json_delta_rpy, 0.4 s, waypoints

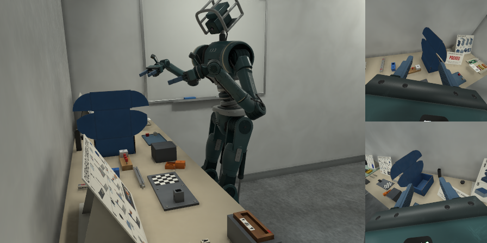R 445 -288 408, 81 51 -30, 53 -85 0, 66. L 444 285 405, 81 -50 -30, -53 -85 0, 66. Base. Camera 884 1647 526, -33 -92 -22, -94 34 -3

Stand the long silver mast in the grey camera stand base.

{"right": {"position": {"x": -0.1, "y": 0.5, "z": 0.2}}, "left": {"position": {"x": -0.1, "y": 0.5, "z": -0.1}}, "base": {"forward": 37.0, "left": 67.9, "turn_left": -0.5}}
